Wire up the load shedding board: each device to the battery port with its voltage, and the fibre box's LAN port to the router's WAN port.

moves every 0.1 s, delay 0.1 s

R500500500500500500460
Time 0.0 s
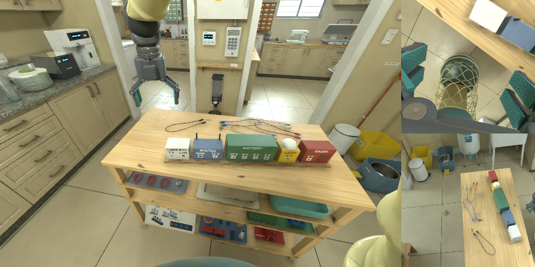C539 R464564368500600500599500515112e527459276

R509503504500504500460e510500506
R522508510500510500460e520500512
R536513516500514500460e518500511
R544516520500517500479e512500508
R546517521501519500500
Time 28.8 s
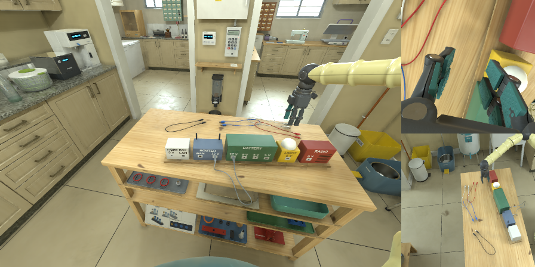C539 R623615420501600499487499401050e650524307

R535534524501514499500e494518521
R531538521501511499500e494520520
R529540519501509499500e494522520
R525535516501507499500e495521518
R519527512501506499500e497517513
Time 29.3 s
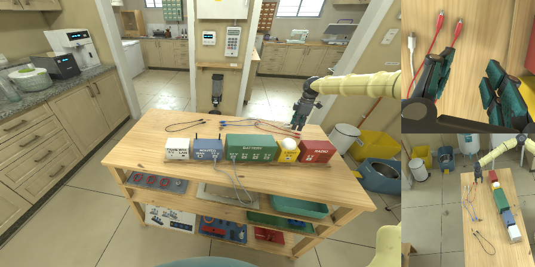C539 R641634431501600498464498407050e647534318

R512517507
R505507502501501499500
hold
hold
hold
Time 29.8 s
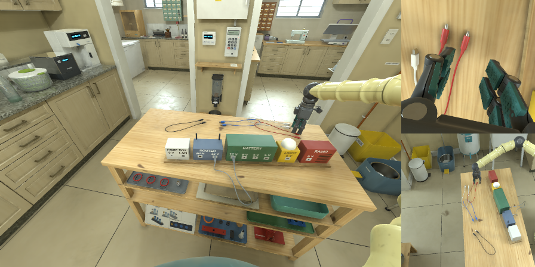C539 R645640434502600498460499408050e646539322

R505514503500501500475
R510526506
R509528506
R505521503
R502516500e501511503
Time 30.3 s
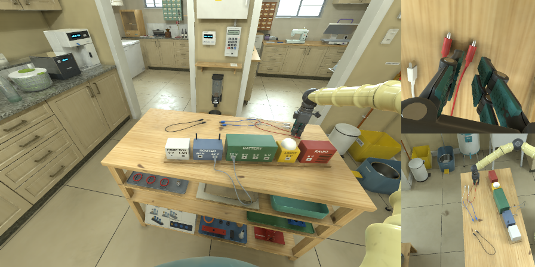C539 R648650436502600498459499409025e644544325

R500513499
R499509499
hold
hold
R500499499500501500475
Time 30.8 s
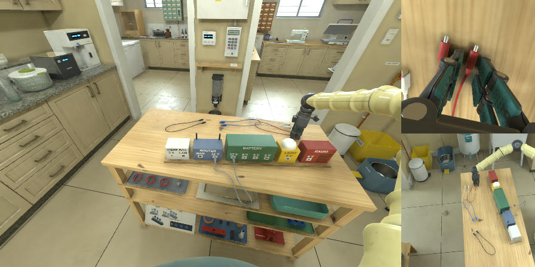C539 R649655436502600498459499409025e644548327

hold
hold
hold
R499498500
R499493500
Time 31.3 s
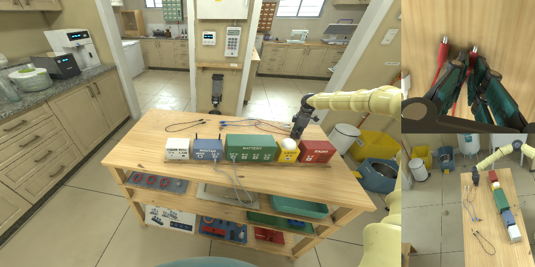C539 R649655436502600498458499409011e644548327

R499487500
R500477499
R500472499
R499481499
R499494500
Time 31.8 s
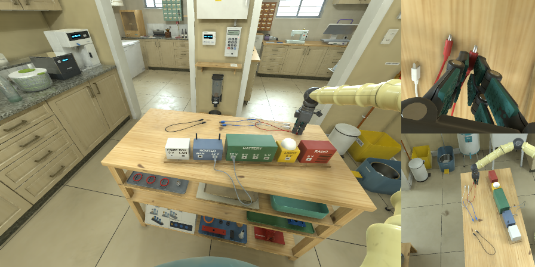C539 R649645436502600499458500409011e644543325

hold
hold
R499498499
hold
R496492499500497499500e503499496
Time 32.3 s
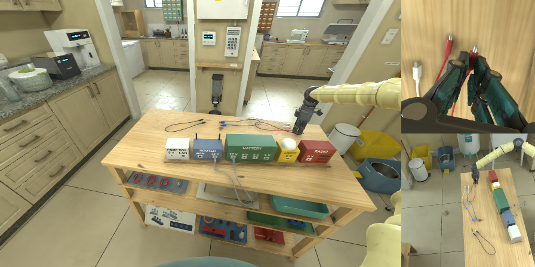C539 R649645436502600498458499409011e644543325

R492478499500491500500
R486462499500484500500
R481449498500479500500
R473446496500476500500e501479487
R460450491500473500500e502480486
